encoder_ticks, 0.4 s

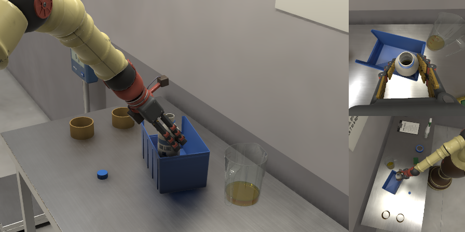R joints -35 32 20 80 -49 24 -106, 730 386 161, 58 3 -82, 5 -100 0, 62. Torso joints 266. Camera 81 -655 845, 48 75 -45, 85 -53 2
1651,2411,2281,2962,1489,2315,837,62,266

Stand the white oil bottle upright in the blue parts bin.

1639,2506,2268,2874,1487,2324,847,50,266
